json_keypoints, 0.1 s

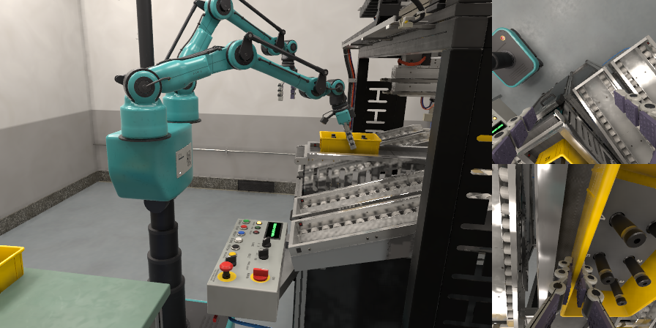R 760 252 1074, 37 14 -92, 0 99 15, 6. L 457 577 1221, 0 -1 -100, 42 91 -1, 116. Camera 573 -1308 1404, -16 95 -27, 99 17 1
{"right": {"points": [715.7, 236.2, 1184.0, 759.9, 239.6, 1071.7, 759.9, 265.3, 1075.5]}, "left": {"points": [457.1, 577.7, 1340.6, 485.9, 638.6, 1220.2, 428.8, 515.2, 1220.9]}}

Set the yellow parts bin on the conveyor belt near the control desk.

{"right": {"points": [715.5, 234.0, 1178.7, 759.5, 242.4, 1066.9, 759.5, 262.1, 1070.2]}, "left": {"points": [456.8, 577.5, 1340.8, 485.6, 638.6, 1220.5, 428.4, 515.2, 1221.0]}}
